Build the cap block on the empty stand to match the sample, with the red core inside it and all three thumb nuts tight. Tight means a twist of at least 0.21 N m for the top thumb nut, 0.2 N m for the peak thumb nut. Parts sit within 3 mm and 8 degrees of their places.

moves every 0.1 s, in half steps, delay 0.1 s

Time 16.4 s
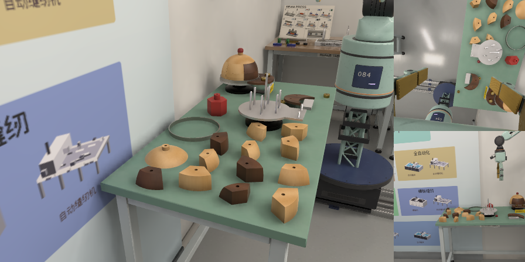C525 R622518535500600500409500541176e684382622

hold
B500497502
B500489506
B500479512
B500468518
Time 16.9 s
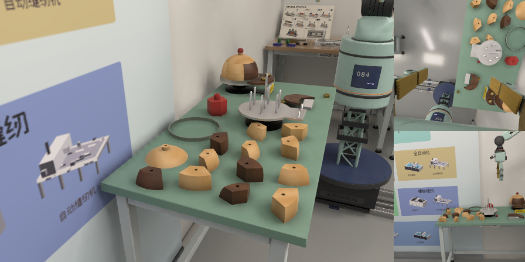C525 R621518535500600500408500540176e683382622

B499458523
B498451527
B498445530
B496441533
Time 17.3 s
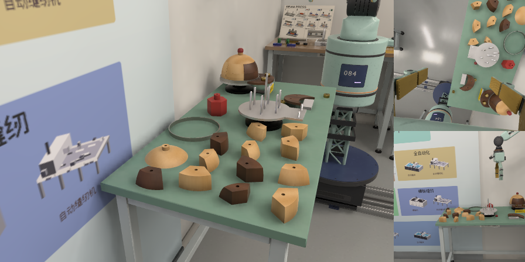C525 R615518536499600500406499533176e671382627

B493438535
B492438535
B492440534
B490443532
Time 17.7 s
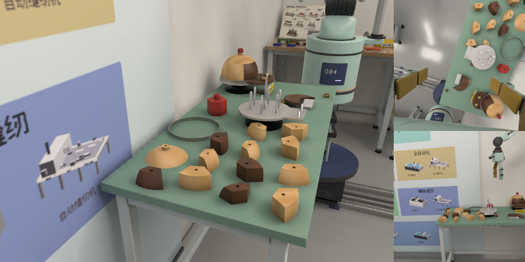C525 R607518538499600500403499523176e654382634

B489449529
B490456525
B491465520
B493474515
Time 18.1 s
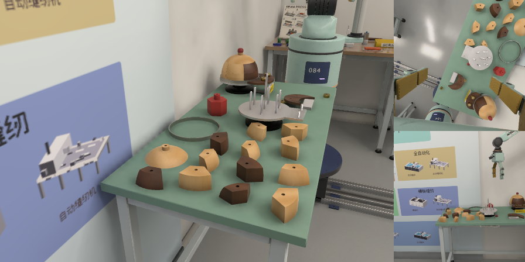C525 R602519542500600500401500515176e639382641

B496485510
hold
hold
hold
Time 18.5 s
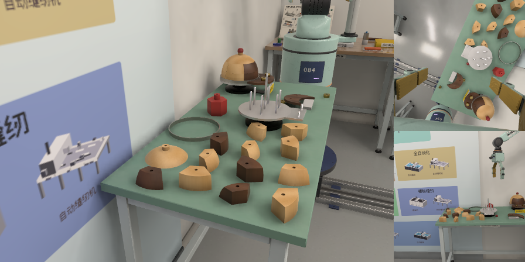C525 R601518543500600500401500512176e634382644

hold
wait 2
R500508500e500508500
R500522500e500522500
R500538500e500536500
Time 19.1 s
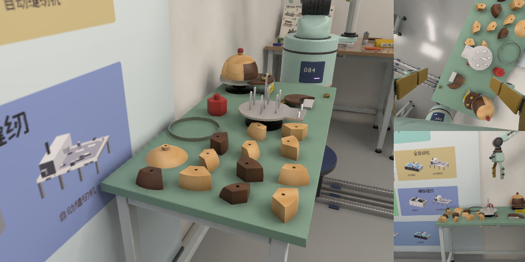C525 R601519543500600500401500512176e634383644

R500548500e500542497
R500550500e500542497
R500546500e500542497
R500540500e500540500
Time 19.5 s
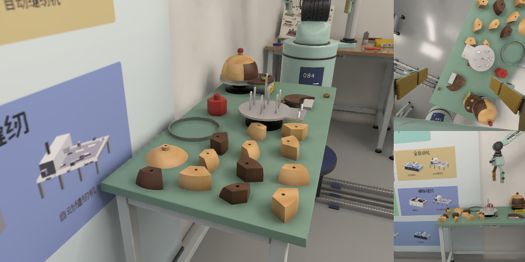C525 R601529543500600500401500512176e634392643

R500538500e502540501
R500538500e502540501
R500538500e502540501
R500540500e500540500
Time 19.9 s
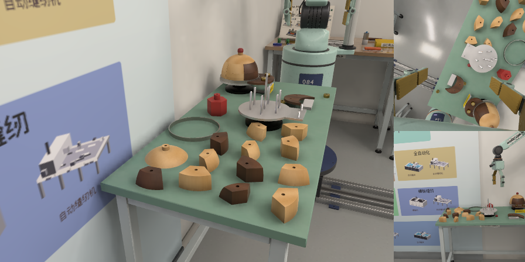C525 R601538543500600500401500512176e634401643

R500540500e500540500
R500530500e502538504
R500514500e503524505
hold
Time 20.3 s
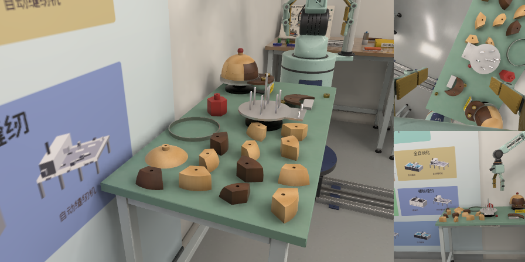C525 R601546543500600500401500512176e634409643

hold
hold
hold
R497514503499504502460
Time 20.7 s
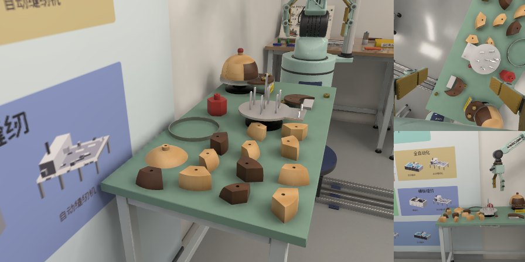C525 R601546543500600500401500512176e634410644

R493532505497510503460
R488556508495518506460
R484574512493524508460
R483582514491528508460
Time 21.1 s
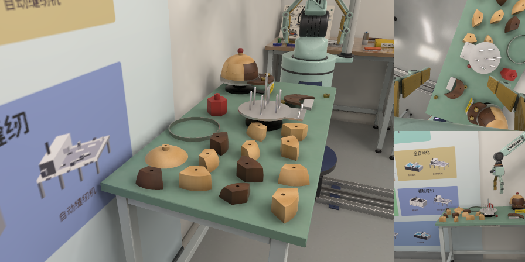C525 R599553544498600498402498520159e634411643

R483586514489530509460
R481588515489530509460
R481588515488528508460
R481586515488528508460
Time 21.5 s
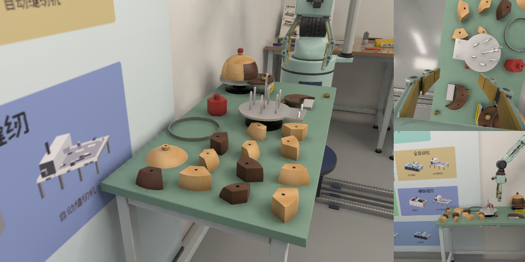C525 R595573547491599494409495542111e632413638

R481586515488530508460
R481588515486530507461
R481584515486528507500
R484570512489522506500
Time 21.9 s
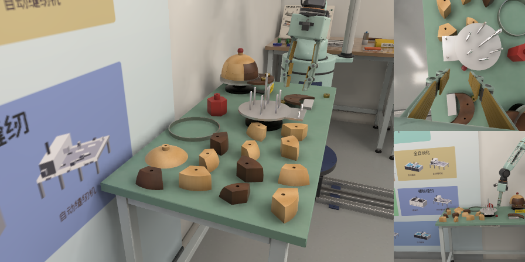C525 R591592550485598488421496562054e629418631

R489556509490518505500
R489548509490516505500
R491544508492514503500
R492538506495512503500
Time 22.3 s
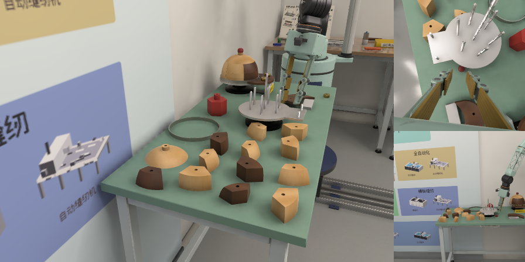C525 R588606552479596483432498573044e626423623

R495520503496508502500
R499508502
hold
hold
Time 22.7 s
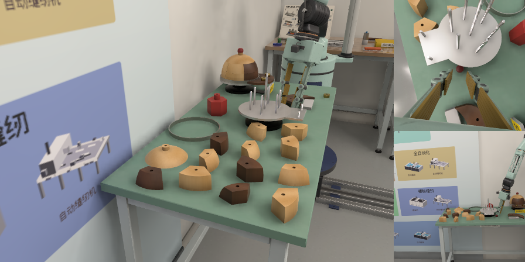C525 R587611553477596481436500577044e624425620

R495506496
R492512491
R491524489
R492528493
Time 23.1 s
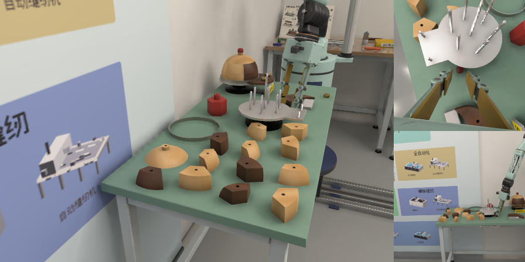C525 R586612552477596481436500577044e623426619

R494524495
R497514497
R497506497
R498504499
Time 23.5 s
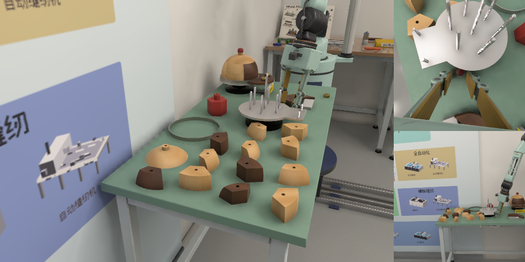C525 R585618551477596482436500577044e621430614

hold
hold
hold
R498500499500500500490
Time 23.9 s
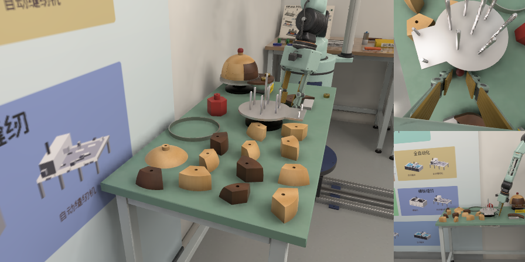C525 R585618551477596481436500577044e621430614

R498500499500500500490
R500500500500500500460
R500500500500500500490
R500500500500500500472
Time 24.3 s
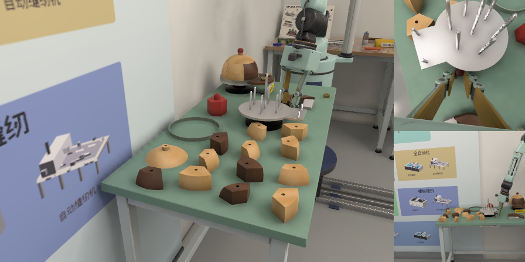C525 R585618551477596481436500577027e621431614

hold
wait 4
R502498501
R506496505
R515496516
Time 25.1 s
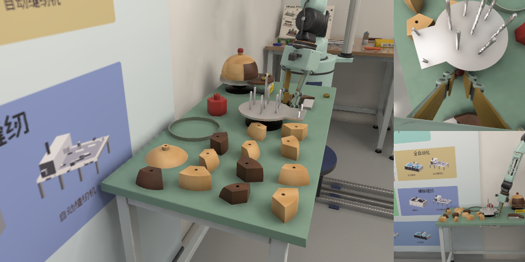C525 R585618551477596481436500577026e621430614

R523498523
R524500524
R521504524
R514506517
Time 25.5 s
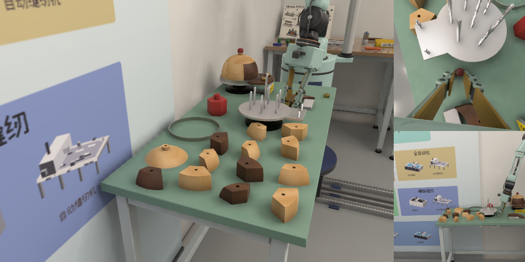C525 R590617555477595481436500577026e624428616

R508506509
hold
R502504501
hold
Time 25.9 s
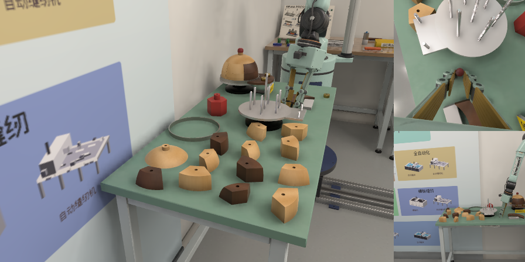C525 R591618557477596481436500577026e625428616

hold
R500500500500500500510
R500500500500500500508
hold
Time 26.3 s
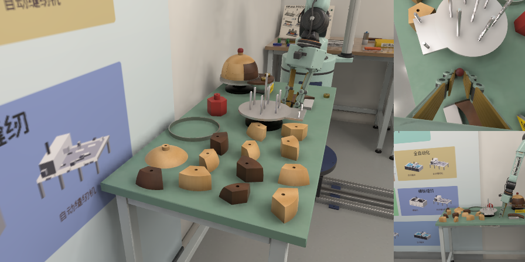C525 R591618557477596481436500577032e625428616

hold
R500498500
R502490501
R506478505
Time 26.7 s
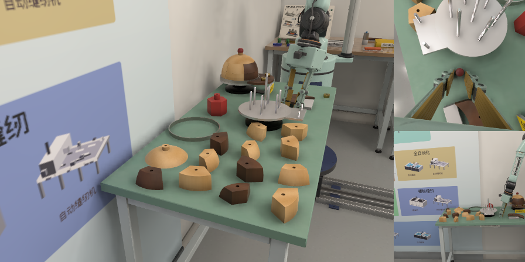C525 R591618557477596481436500577034e625428616

R511460509
R512448511
R508454509502496501500
R503470505504490501540
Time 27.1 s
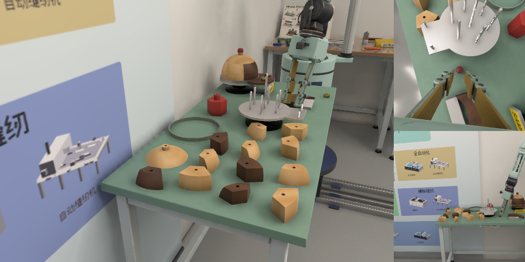C525 R593608559477595481436500577034e628422623

R502480507509476502540
R504484511512464505540
R504490517514454505540
R505496518516446506500
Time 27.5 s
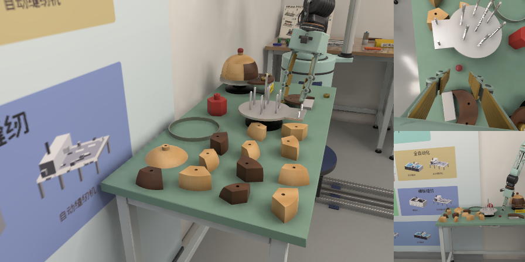C525 R594604561478596482421493561067e630419629

R504500520516444506500
R505500518516444506500
R504500517516444506500
R505500518517442505500
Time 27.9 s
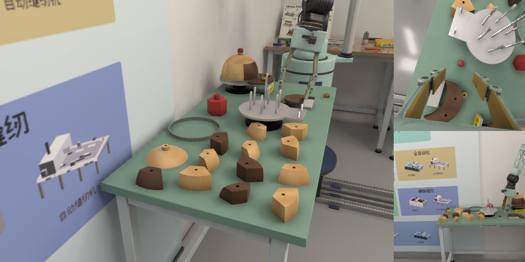C525 R595603565480597485404484521086e629418631

R504502520517442505500
R504500520516442503500
R506500521516440503500
R506500521516438503500
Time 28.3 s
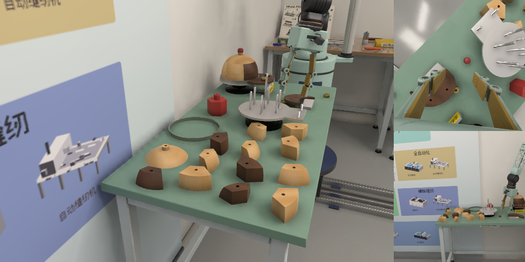C525 R596603569483598489405481475086e629417632

R507500519514438502500
R504500520514438502500
R506500521514438502500
R506500521514438502500
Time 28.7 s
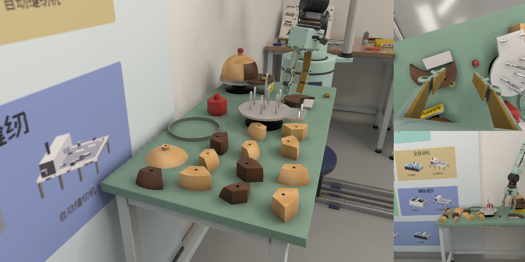C525 R597603574486599492429484431086e629416634

R506500521513438501500
R506500521513438501500
R506498521513438501500
R505498518513438498500
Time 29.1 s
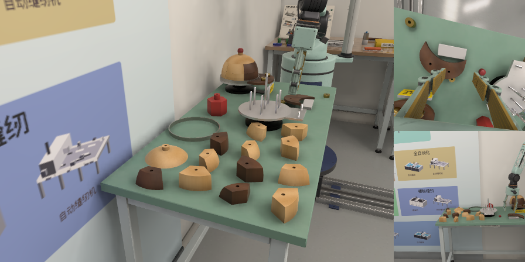C525 R599603579488599495469491405086e628415635

R504500520513438498500
R504500520511436499500
R506500521510436498500
R506500521511438496500
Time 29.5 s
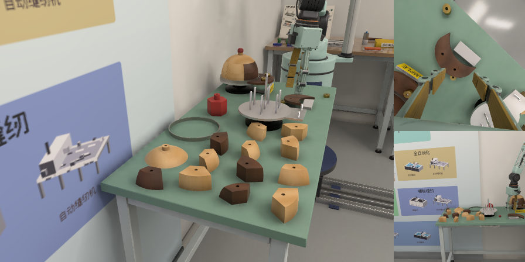C525 R600603583490600498519500402086e628415637

R506500521511438496500
R506500521510438495500
R506502521510438495500
R505504518510440495500
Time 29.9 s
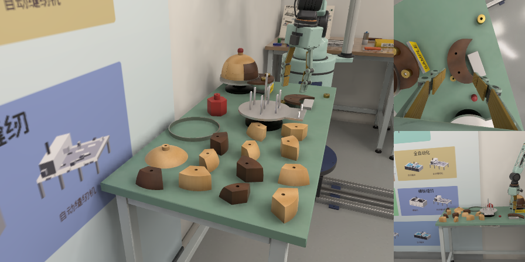C525 R601603588493600501562505422086e627414638

R505508515507450495500
R502512513505466497500
R500512506504482498500
hold
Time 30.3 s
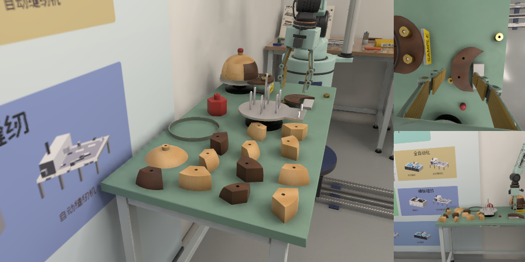C525 R602605591495600504585506447086e626415637

R500500500500500500500
hold
hold
R496514499497500500500
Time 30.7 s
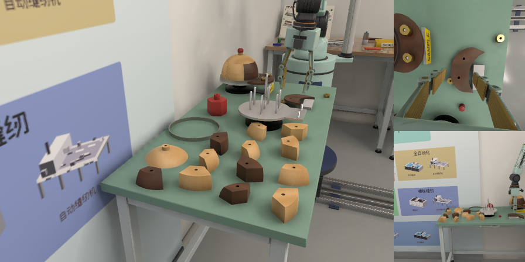C525 R602605591495600504585506448086e626415636

R494528498
R494536498
R498534499
R500526500
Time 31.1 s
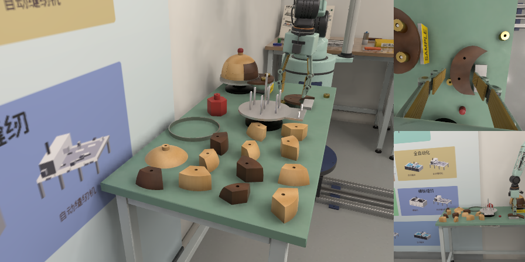C525 R601611590495600503585506448086e624418632

R500518500
R499512502
hold
R500502500
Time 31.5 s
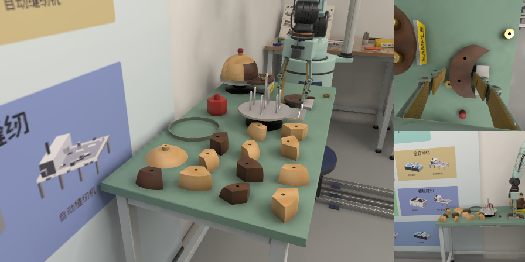C525 R601615590495600503585506448086e622421628

R500500500499500502460
R500500500500500500460
R500500500500500500460
R500502500500500500460
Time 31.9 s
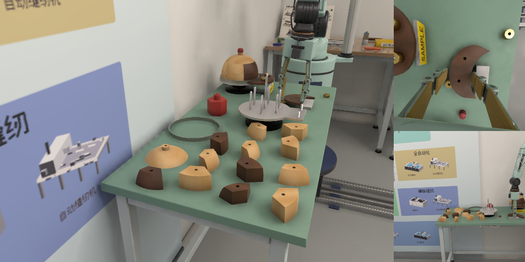C525 R601615590495600503585506448070e622421628

R500500500500500500460
R500500500500500500490
R500500500500500500490
R500500500500500500490
